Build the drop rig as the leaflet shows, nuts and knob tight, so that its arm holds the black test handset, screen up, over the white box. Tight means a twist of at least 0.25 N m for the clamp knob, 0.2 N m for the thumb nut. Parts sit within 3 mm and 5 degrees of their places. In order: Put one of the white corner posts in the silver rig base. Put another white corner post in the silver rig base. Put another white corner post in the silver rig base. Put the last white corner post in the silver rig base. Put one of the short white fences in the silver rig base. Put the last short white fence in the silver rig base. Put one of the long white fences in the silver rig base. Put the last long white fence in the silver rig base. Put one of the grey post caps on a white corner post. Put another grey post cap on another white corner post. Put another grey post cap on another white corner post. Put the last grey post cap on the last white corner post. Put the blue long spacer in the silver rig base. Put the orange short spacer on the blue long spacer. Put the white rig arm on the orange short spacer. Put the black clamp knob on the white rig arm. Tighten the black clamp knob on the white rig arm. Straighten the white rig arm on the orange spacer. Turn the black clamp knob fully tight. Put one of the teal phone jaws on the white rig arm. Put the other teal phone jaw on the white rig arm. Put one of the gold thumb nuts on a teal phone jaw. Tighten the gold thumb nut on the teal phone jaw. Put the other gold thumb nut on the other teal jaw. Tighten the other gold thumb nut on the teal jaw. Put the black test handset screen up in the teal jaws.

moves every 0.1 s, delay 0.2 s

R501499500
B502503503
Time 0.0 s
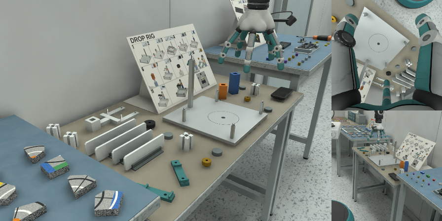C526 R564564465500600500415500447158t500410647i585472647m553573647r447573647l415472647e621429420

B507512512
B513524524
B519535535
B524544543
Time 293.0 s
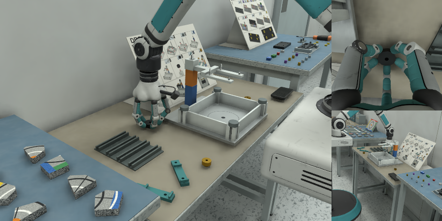C526 R486617467500600500400500493037t500472646i524492647m515521647r485521647l473491646e542482421

Ri500500499m500500499r500500499l504502500
Rt500504498i494502497m496494497r504494497l503501498
Rt500511496i485505494m491487494r509487494l512504494
Rt500514495i481507491m488483491r512483491l516505491
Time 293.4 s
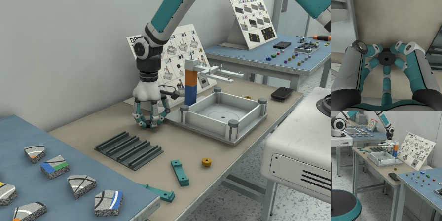C526 R486617467500600500400500493037t500472646i524492647m515521647r485521647l476492647e542482421

hold
Rl516506492
Rt500513494
Ri482507491m489484490r512484490l517506491
Rt500514493i481507490m489483490r512483489
R501497500m489483489l518506490
R502494500i481507489r512482489
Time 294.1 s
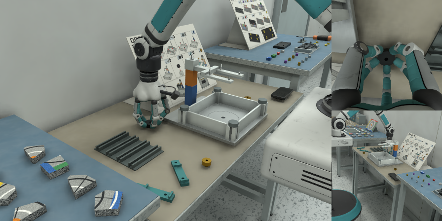C526 R486617467500600500400500493033t500474646i522492646m513519647r486519647l477492646e542482421

R502487500500498500500t500515493i480507489m488482489l518507490
R502480501500495500500r513481488l519507490
R502474501500491500500i479508488m488481488
R503469501500487500500t500516492r513480487l520507489
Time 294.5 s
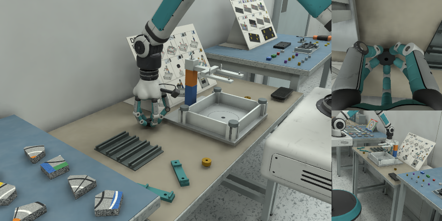C526 R487615467500600500400500492033t500474646i522492646m513519646r486519647l477492646e543481420

R504464501500485500500m487480487
R504461502500484500500i478508487r514480487
R505461504500483500500r514479486l521507488
R506461506500482500500t500517491m487479486
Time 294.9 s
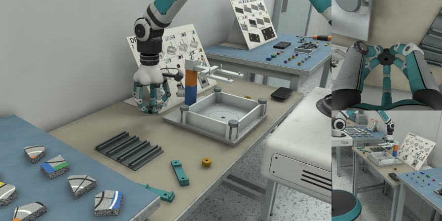C526 R487602467500600501403500475032t500474646i522492646m513519646r486519647l477492646e548474417

R509463507500483500500i477509486
R511465509500483500500
R513467510499483499500
R515468511500483499500
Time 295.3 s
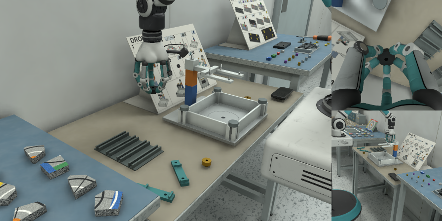C526 R490583470499600501415500448032t500474646i522492646m513519646r486519647l477492646e557467412

R516469511500483500500
R515469510500483500500
R516471511500483500500
R517475512500482500500r514478485
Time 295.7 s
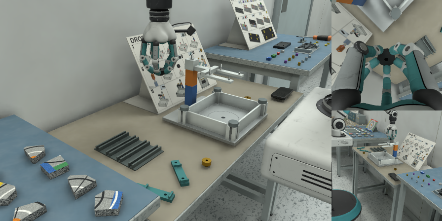C526 R496570475500600500431500428032t500474646i522492646m513519646r486519647l477492646e563463410

R517482514500482500500
R517488516500483500500
R519492517500483499500
R521495518500483499500
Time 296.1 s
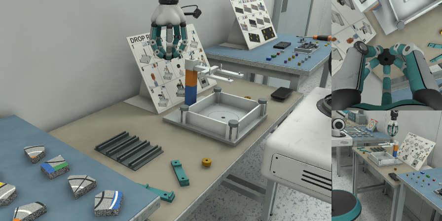C526 R502561479499600500450500413032t500474646i522492646m513519646r486519646l477492646e566461409

R521496518500483500500
R521495517500483500500
R520495516501483500500
R519496516501484500500
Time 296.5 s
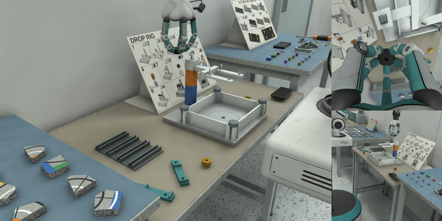C526 R510559487500600500474500403032t500474646i522492646m513519646r486519646l477492646e569461411

R517497514500487500500
R515500510500490500500
R511503508500494500500
R508505506
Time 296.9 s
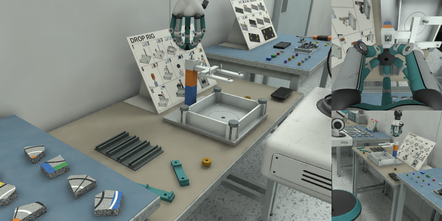C526 R518557494500600500497500400032t500474646i522492646m513519646r486519646l477492646e571461414

R506506504
R505505503t499517491r513477485l520508489
R503503502
R502502502
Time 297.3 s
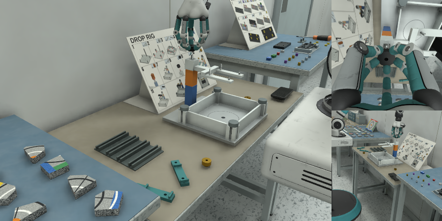C526 R522560498500600500503500400032t500474646i522492646m513519646r486519646l477492646e572462416

R501501501500499500500
R501500500
hold
hold
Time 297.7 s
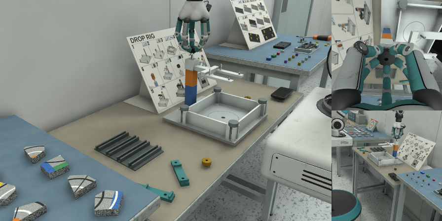C526 R523561498500600500503500400032t500474646i522492646m513519646r486519646l477492646e572463416

R501500500
R501501500
R501503500
R501504499
R501503499
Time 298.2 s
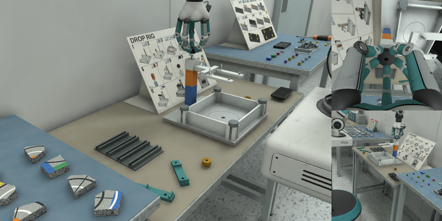C526 R523562499500600500503500400032t500474646i522492646m513519646r486519646l477492646e572463417

R501502500
R501503500
R501503499
R501502499
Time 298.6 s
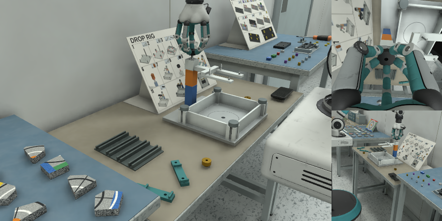C526 R523564499500600500503500400032t500475646i522492646m513519646r486519646l477492646e571463417

hold
hold
R501499499
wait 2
R501500499
hold
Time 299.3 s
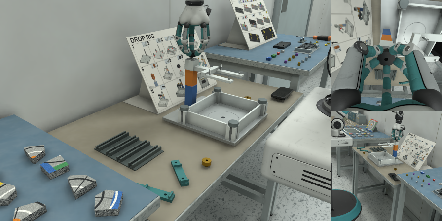C526 R523564498500600500503500400032t500475646i522492646m513519646r486519646l477492646e571463417

R500501500t499518491i478510487r513476485l520507490
R500501500
R500501500t499518491
R501501500t499518491r513476484l521507489
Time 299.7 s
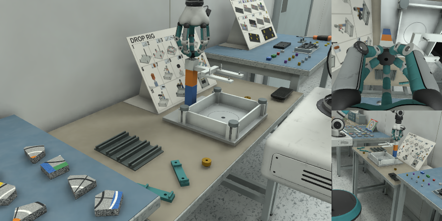C526 R523565498500600500503500400032t500474646i522492646m513519646r486519647l477492646e571463417

R501501500t499518491
R501501501t499517491l520507489
Rt499518491m488478486
Rt499517491
Rt499517491i478509487
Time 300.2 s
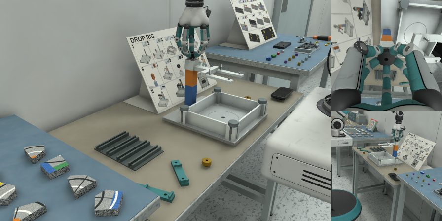C526 R523566498500600500503500400032t500475646i522493646m513519646r486519647l477492646e571464418

Rt499517491l520508489
R501501501500502500500t499517492i479508488m489479487r513477485l517507491
R501501500500508500500t499515492i481508489m490481488r512479486l515506492
R501501500500515500500t499514493i483507490m491482489r511480487l514505493
R500501500500524500500t499513493i484508491m491483490r510481488l513505494
R500501499500531500500t499513494i485507492m492484491r509481489l512504495
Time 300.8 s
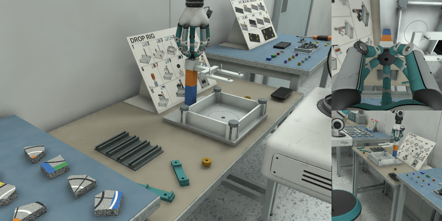C526 R523566498499600500492500400032t500475646i522492646m513519646r486519646l477493646e571464418

R500501499500534500500t499512494r509482490
R500501499500535500500t499512494i486507492
R500501500500536500500t499512494m492485492r508482490l513505494
R500502500500536500500t499512494
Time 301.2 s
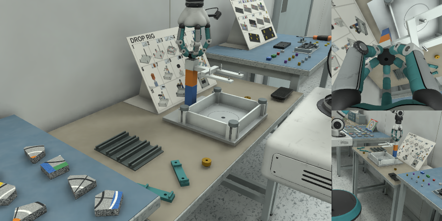C526 R522566498499600500452500412033t500474646i522492646m513519646r486519646l476492646e571464418

R500502499500535500500t499512494m492486492
R501502499499535500500t499512495i486508493
R501501499499535500500t499512495r508483491l511504495
R500501499499536500500
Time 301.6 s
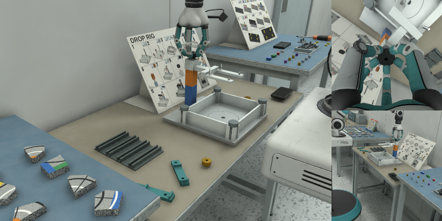C526 R522566498500600501415500448033t500474646i522492646m513519646r486519646l477492646e571463417

R500501499500536500500
R500501499500535500500
R500501499500535500500t499512495i487507493l512505495
R500501499499534500500
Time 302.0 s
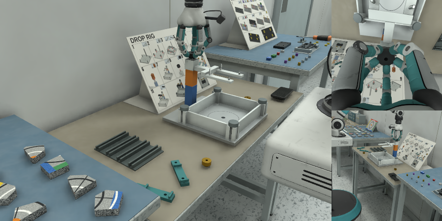C526 R522566498500600501400500498033t500474646i522492646m513518646r486519646l476492646e571464418

R500501499499528501500
R500501499500521501500
R500501499500511500500
R500501499500504500500
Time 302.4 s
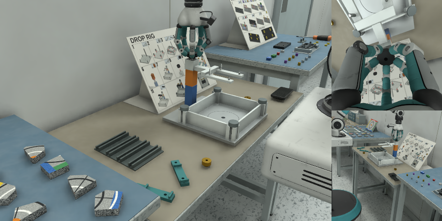C526 R522566498500600500409500541033t500473646i522491646m513518646r485519646l476492647e571464418

hold
hold
R501501499500509501500
R501501499500520501500
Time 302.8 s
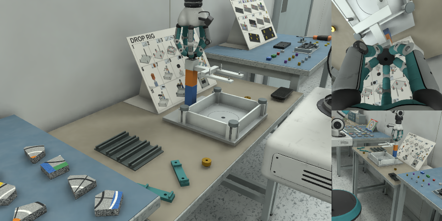C526 R522566499500600501412500547032t500473646i522491646m513518646r485518646l476491647e570464418

R501501499499532501500
R501501499499541500500
R501501499500545500500
R501501499500546501500
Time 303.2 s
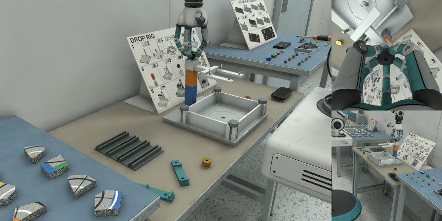C526 R522566499500600500434500575033t500474646i522491646m513518646r485519646l476492647e571464418

R501502499500546501500t499512495i487507493m493487493
R501502499500546500500t499512495l513505494
R501502499500546500500t499512495
R501502499500546501500t499512495
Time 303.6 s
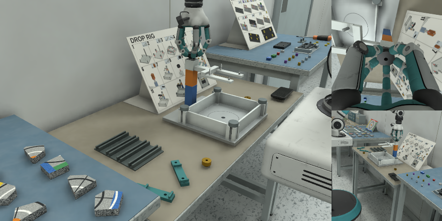C526 R522566499500600500495500600033t500474646i522492646m513518646r485519646l476492647e571464418

R500501499500546501500t499512495l512505495
R500501499500546501500t499512495
R501502499500546500500t499512495l512504495
R501502499500546500500t499512495
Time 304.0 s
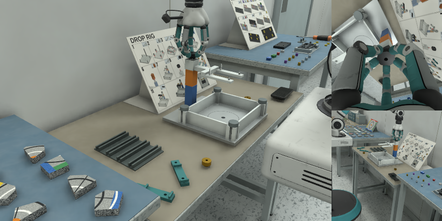C526 R522566499500600500559500581033t500474646i522492646m513519646r485519647l476492647e571464418

R501502499500546500500t499512494l513505494
R500502499500546501500t499512494
R500502499500546500500t499512494
R501502498500546500500t499512495l513504495
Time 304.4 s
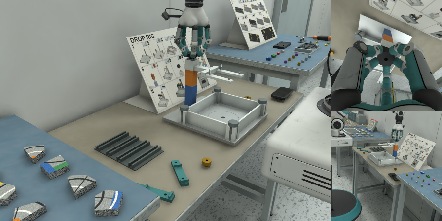C526 R522566499500600500599500517033t500474646i522492646m513519646r485519647l476492646e571464418

R501501498501546500500t499512495
R501501499501545500500
R501501499500536500500
R501501499500526500500
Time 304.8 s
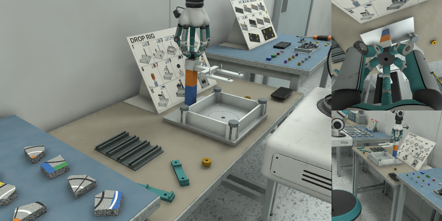C526 R523566499500600500587500452033t500474646i522492646m513519646r486519647l476492647e571464418

R500502499500515500500
hold
hold
Rt499509496i490505495m495490495r506487493l510503496
